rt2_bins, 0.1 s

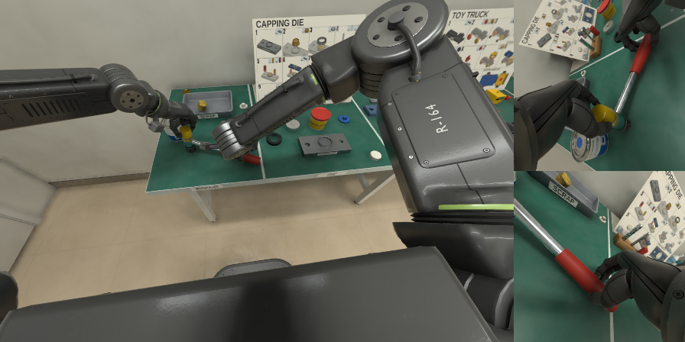R 484 -12 29, 1 0 -100, 94 -35 1, 22, tips 13 21 104, 20 56 105, 5 55 104, -9 36 47, -18 35 42. L 544 158 98, 8 17 -98, -63 78 8, 16, tips 13 -19 104, 12 -59 105, 5 -36 57, -8 -34 51, -18 -33 46. Base. Camera 122 -8 480, 54 -7 -84, -13 -99 0

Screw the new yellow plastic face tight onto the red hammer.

0 128 128 128 128 128 128 231 128 128 128 128 128 128 128 128 128 128 128 128 128 128 128 128 128 128 130 133 97 252 128 128 128 128 128 128 128 128 127 128 128 127 128 128 127 128 128 128
